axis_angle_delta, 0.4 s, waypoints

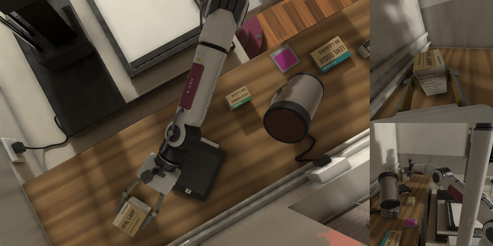R 776 596 1038, 82 43 -38, 47 -88 0, 66. Camera 582 522 1975, -6 -9 -99, -87 49 1

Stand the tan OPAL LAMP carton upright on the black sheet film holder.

position: 0.0 -0.1 4.5; rotation: 0.83 -0.56 0.04 0.1; gripper: 6.4
